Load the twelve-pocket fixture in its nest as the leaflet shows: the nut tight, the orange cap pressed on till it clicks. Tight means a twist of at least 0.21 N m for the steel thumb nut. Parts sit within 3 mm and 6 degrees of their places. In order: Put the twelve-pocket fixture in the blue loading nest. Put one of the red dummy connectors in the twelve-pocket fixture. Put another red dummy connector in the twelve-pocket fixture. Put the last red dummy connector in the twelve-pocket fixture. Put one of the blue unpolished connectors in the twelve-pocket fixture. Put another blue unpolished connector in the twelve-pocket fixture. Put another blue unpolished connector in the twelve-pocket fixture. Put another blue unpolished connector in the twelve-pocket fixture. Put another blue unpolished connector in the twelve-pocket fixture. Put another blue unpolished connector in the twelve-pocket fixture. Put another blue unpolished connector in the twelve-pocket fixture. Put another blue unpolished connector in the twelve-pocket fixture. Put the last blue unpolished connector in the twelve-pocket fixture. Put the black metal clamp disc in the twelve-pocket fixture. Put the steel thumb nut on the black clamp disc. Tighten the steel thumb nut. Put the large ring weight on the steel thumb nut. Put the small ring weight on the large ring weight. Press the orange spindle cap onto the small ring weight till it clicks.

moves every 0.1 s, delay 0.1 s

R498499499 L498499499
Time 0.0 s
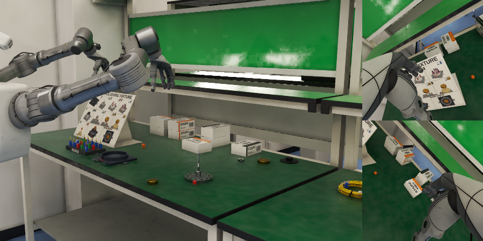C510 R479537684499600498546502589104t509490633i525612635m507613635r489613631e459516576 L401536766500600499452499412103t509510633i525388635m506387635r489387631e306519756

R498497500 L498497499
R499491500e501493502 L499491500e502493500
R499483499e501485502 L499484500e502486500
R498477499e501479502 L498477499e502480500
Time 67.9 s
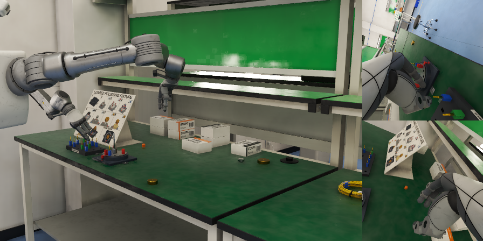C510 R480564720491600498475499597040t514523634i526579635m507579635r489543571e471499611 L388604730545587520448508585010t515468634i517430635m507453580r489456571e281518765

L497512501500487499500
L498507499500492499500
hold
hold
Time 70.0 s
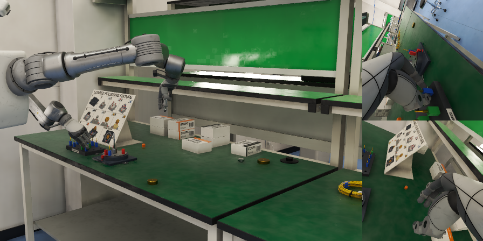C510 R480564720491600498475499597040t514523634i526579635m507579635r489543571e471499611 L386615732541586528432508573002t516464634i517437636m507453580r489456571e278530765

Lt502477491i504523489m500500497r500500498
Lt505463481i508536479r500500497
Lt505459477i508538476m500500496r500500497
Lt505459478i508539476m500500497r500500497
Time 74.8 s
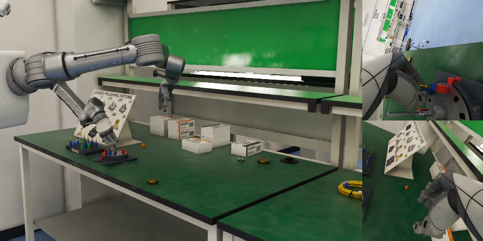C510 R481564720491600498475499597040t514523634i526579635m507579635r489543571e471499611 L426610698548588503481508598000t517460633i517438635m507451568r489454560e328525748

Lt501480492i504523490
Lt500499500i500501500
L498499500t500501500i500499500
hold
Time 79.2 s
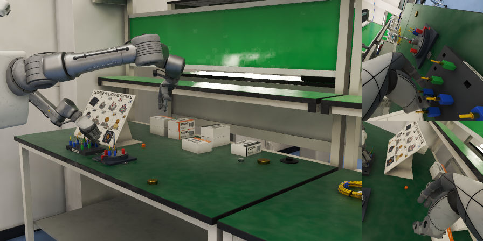C510 R480564720491600498475499597040t514523634i526579635m507579635r489543571e471499611 L394615753541587528432508573010t515468634i517430635m507453580r489457571e282529765

Lt500498500
L498499500t501494500i500504500
hold
Lt501495500i500504500
Lt501495500i500504500
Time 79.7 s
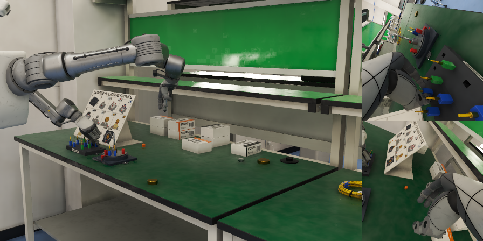C510 R480564720491600498475499597040t514523634i526579635m507579635r489543571e471499611 L394615753541587528432508573003t516463634i517434635m507453580r489457571e282530765

Lt501495500i500505500
Lt501493498i501507498
Lt502477490i504522490m500500498r500499498
Lt505462480i508535480m500500496r500500497
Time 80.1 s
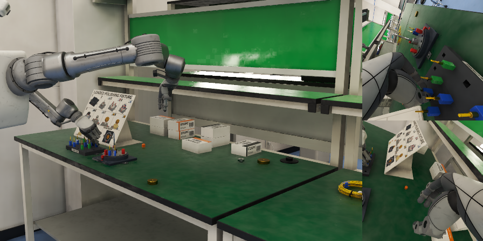C510 R480564720491600498475499597040t514523634i526579635m507579635r489543571e471499611 L394615753541587528432508573000t517461635i517436636m507453580r489457571e282529765

Lt506458476i509538477r500500497
Lt505458476m500500497r500500497
Lt505459477i508538478m500500497r500500497
Lt505459477i508538477m500500497r500500497
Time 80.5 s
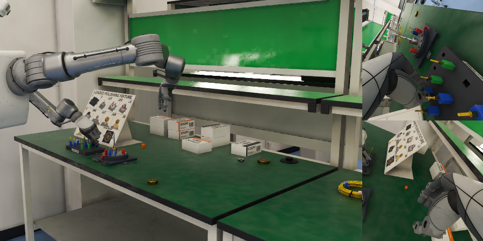C510 R480564720491600498475499597040t514523634i526579635m507579635r489543571e471499611 L394615753541587528432508573000t517459634i517437635m507453576r489456567e282529765

Lt505459477m500500497r500499497
L499496499t505459477m500500497r500499497
L499493500t505459477m500500497r500499497
L499490500t505459477m500500497r500499497
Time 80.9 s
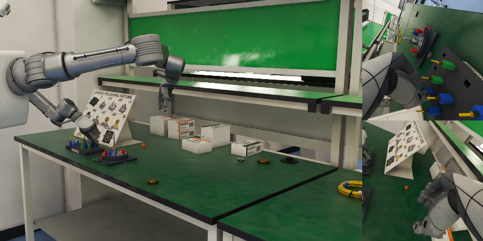C510 R480564720491600498475499597040t514523634i526579635m507579635r489543571e471499611 L394614753541587528432508573000t517459634i518437635m507452572r489455563e282529765

L498485496t505459477m500500497
L496479490t505459477m500499498r500499499
L494473482t505459477m500499498
L493469474t505459477
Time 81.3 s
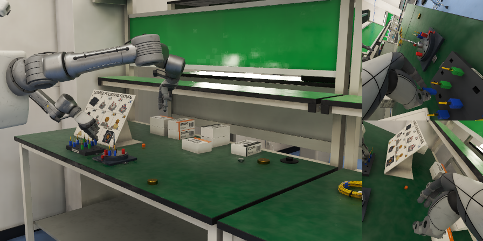C510 R481564720491600498475499597040t514523634i526579635m507579635r489543571e471499611 L393607750541587529432508573000t517459634i518437635m507452568r489454561e281524765

L494466467t505460477
L498466462t505460477
L504468458t505460477
L510473457t505460478i508539477
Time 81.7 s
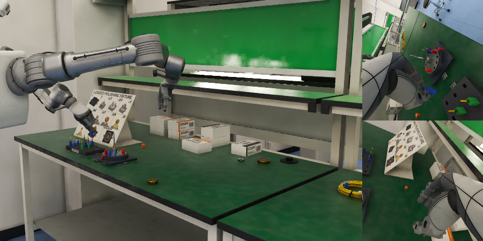C510 R480564720491600498475499597040t514523634i526579635m507579635r489543571e471499611 L392593736541586529432508573000t517459634i518437635m507451567r489454561e282511765

L517477457t505460478
L524481458t505460478
L529487459t505460478
L533494461t505460478e548495485
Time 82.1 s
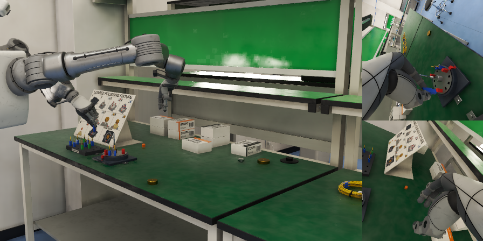C510 R481564720491600498475499597040t514523634i526579635m507579635r489543571e471499611 L401585718541587528432508573000t517459634i517437635m507451567r489454561e295501762

L537503466t505460478e549504483
L539512471t505460478e548514482
L539520478500501499500t505460478
L536527484t505460478
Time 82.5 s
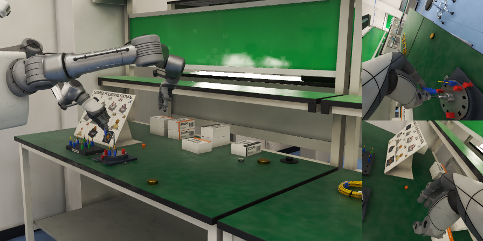C510 R481564720491600498475499597040t514523634i526579635m507579635r489543571e471499611 L417588704541587529432507573000t517459634i517437635m507451567r489454561e316501755

L531530491t505460478
L524530496t505460478
L516526499t505460478
L509522500t505460478
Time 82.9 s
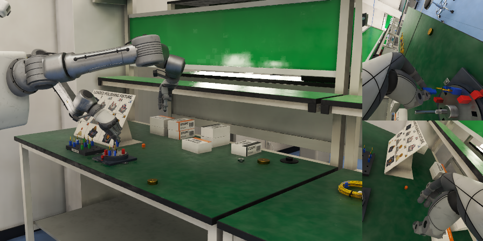C510 R481564720491600498475499597040t514523634i526579635m507579635r489543571e471499611 L430600701541587528433508574000t517459634i517437635m507451567r489454561e328514749

L503515500t505460478
L500507500t505460478
Lt505460478
Lt505460478
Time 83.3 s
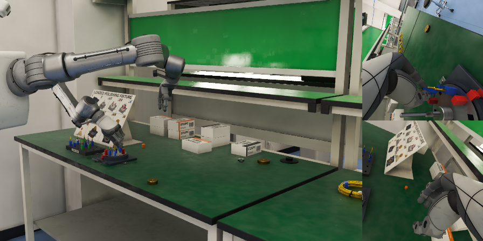C510 R480564720491600498475499597040t514523634i526579635m507579635r489543571e471499611 L432606701541587528433508574000t517459634i517437635m507451567r489454561e330522748

Lt505460478
L498501500t505460478
L497505501t505460478
L497506501501500500500t505460478
L498505500t505461478
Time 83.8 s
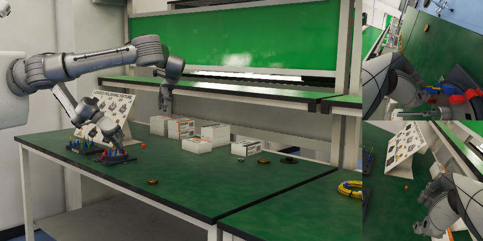C510 R481564720491600498475499597040t514523634i526579635m507579635r489543571e471499611 L432607701542587528433508574000t517459634i517437635m507451567r489454561e329523748

L499504499t505461478
L498503499t505460478
L498503500t505460478
L499503500t505461478
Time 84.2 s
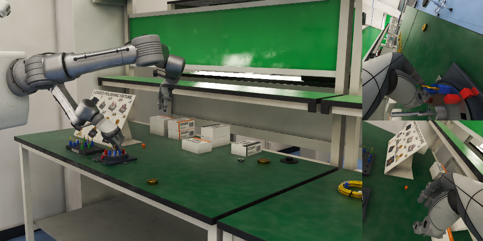C510 R481564720491600498475499597040t514523634i526579635m507579635r489543571e471499611 L431609701541586529433507574000t517459634i517437635m507451567r489454561e329525748

L499502500t505461478
Lt505461478
Lt505461478
Lt505461478
Lt505461478
L499500500t505461478
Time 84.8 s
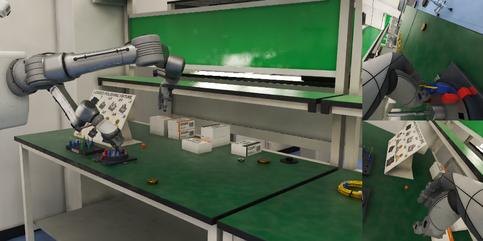C510 R481564720491600498475499597040t514523634i526579635m507579635r489543571e471499611 L431610701541586529433508574000t517459634i517437635m507451567r489454561e329526748

L499502500t505461478
L499503499t505461478
L499502499t505461478
Lt502479491i504522491
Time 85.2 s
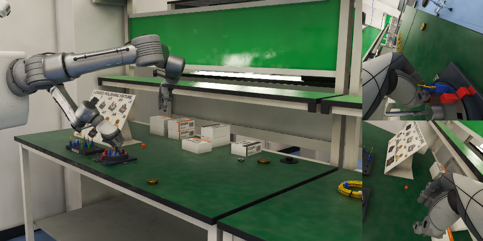C510 R480564720491600498475499597040t514523634i526579635m507579635r489543571e471499611 L431611701541586529433508574000t517459634i517437635m507451567r489454561e329527748

Lt500499500i500501500
Lt500501500i499499500
Li499499500
L499500500t500500499
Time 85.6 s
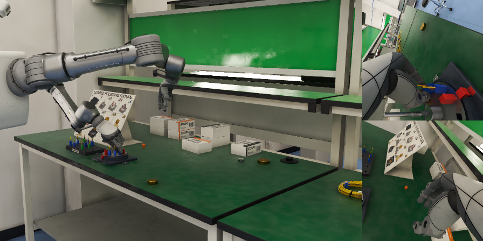C510 R480564720491600498475499597040t514523634i526579635m507579635r489543571e471499611 L431612701541586529433508574001t517460634i518436635m507451567r489454561e329528748

Li500500499
Lt499504499i499496499m500500501
Lt499508500i499493500m500500502r500502505
Lm500501508r500503507
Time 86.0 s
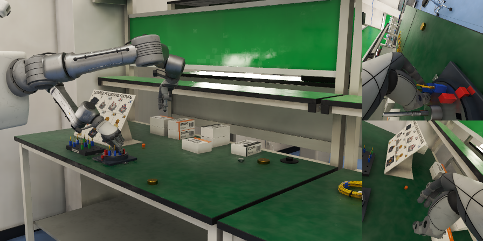C510 R480564720491600498475499597040t514523634i526579635m507579635r489543571e471499611 L431612701541586529433507574003t517462634i517434635m507451567r489454561e329528748

Lt499503501i499498501m500501505r500502507
Li500502500m500501507r500500505
Lt500501501i500503500m500500506r500500504
L499497500
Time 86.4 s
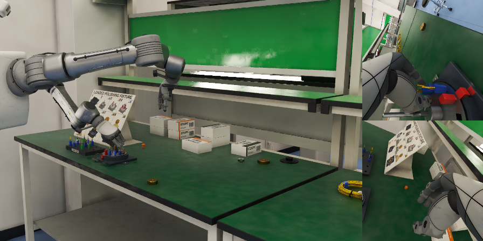C510 R481564720491600498475499597040t514523634i526579635m507579635r489543571e471499611 L432612701541586529433507574011t516468634i516428636m507453574r489457568e329528747

L499492500
L499487499m500500501
L499482499
L493479499
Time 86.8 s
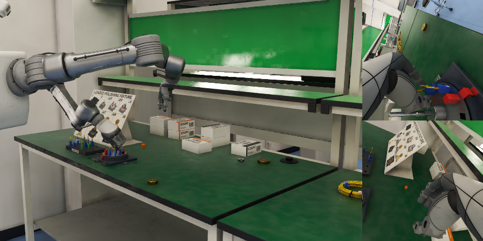C510 R481564720491600498475499597040t514523634i526579635m507579635r489543571e471499611 L432609701541586529433508574010t515468634i517430636m507453579r489457571e329525748

L482476498
L469478499
L457484504e472481517
L451491512e464489519
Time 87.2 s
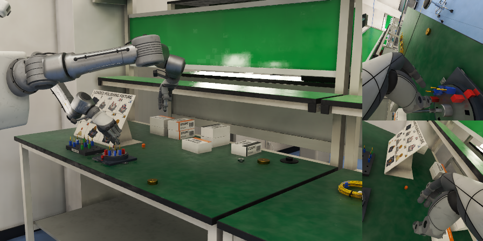C510 R481564720491600498475499597040t514523634i526579635m507579635r489543571e471499611 L425600701542586529433508574011t515468635i517430636m507453580r489457571e325516751

L451495519
L452499525
L454502530
L457504534499500501500
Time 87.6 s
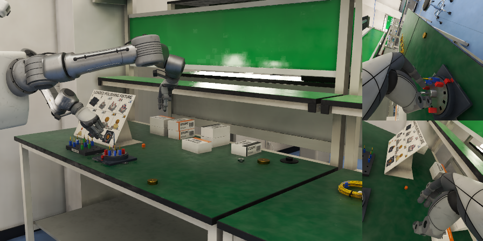C510 R480564720491600498475499597040t514523634i526579635m507579635r489543571e471499611 L405597708542586529433508574011t515468635i517430636m507453580r489457571e307514760

L461506537
L465508540
L469510543
L474510545
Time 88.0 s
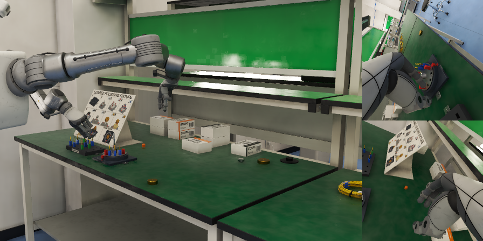C510 R480564720491600498475499597040t514523634i526579635m507579635r489543571e471499611 L389600723542586528433508574011t515468635i517430636m507453580r489457571e284516765

L479510546500499500500
L485511545
L492511541
L497511533
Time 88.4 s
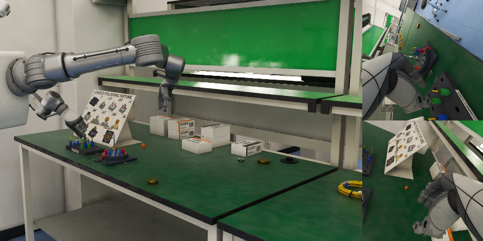C510 R480564720491600498475499597040t514523634i526579635m507579635r489543571e471499611 L380604743542586528433508573011t515469635i517430636m507453580r489457571e269520766

L499512523
L500510513
hold
hold
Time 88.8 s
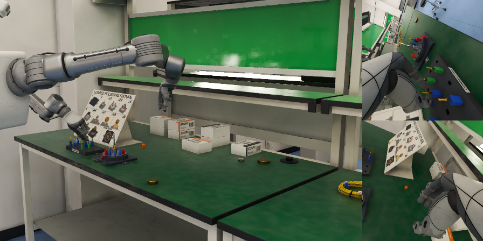C510 R481564720491600498475499597040t514523634i526579635m507579635r489543571e471499611 L380609754541586528433508573011t515469635i517430636m507453580r489457571e268524765

L499499499
hold
L499502499
L500507498
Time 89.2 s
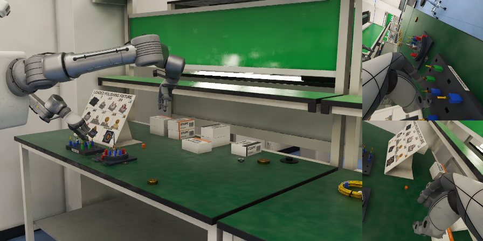C510 R480564720491600498475499597040t514523634i526579635m507579635r489543571e471499611 L380610754541586529432508573011t515469635i517430636m507453580r489457571e268524765

L500510498
L500509499
L499507499
L498504499500500500500
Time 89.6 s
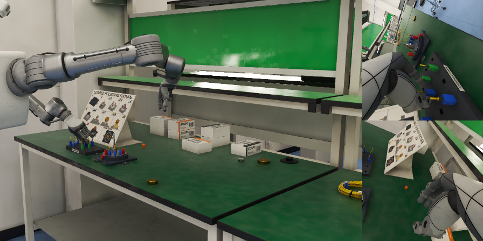C510 R480564720491600498475499597040t514523634i526579635m507579635r489543571e471499611 L380614753541587528432508573011t515469635i517430636m507453580r489457571e269528765

L498502500
hold
Lt501496500i500504500
L499499499t501494500i500505500
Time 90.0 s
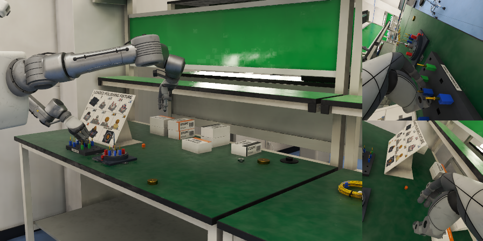C510 R480564720491600498475499597040t514523634i526579635m507579635r489543571e471499611 L380615753541587528432508573010t515468635i517430636m507453580r489457571e269529765

Li500505500
Lt501495500i501506500
Lt501495500i501506500
Lt500498499i500502499
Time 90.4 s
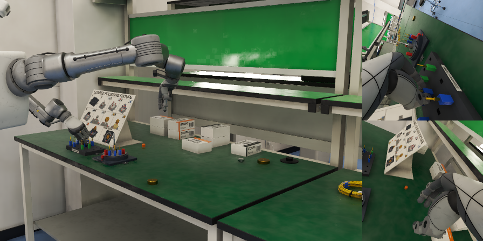C510 R480564720491600498475499597040t514523634i526579635m507579635r489543571e471499611 L380615753541587528432508573002t516463635i517436636m507453580r489457571e269529765

Lt502483493i503517493m500500499r500500499
Lt504467485i506531484m500500496r500500497
Lt506458477i509540476
Lt505459477i508539476m500500497r500500497
